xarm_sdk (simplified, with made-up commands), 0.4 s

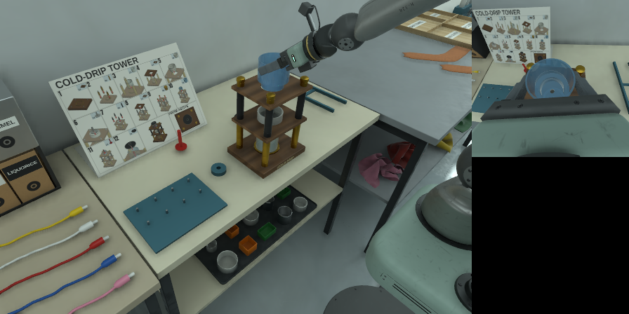R 572 67 311, 81 15 -57, 18 -98 0, 86. Base. Camera 28 672 690, 57 -49 -66, -65 -76 1
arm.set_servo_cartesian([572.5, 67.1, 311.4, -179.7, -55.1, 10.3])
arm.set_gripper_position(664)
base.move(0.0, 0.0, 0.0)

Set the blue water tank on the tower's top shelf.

arm.set_servo_cartesian([573.0, 68.6, 309.5, -179.6, -55.1, 10.4])
arm.set_gripper_position(587)
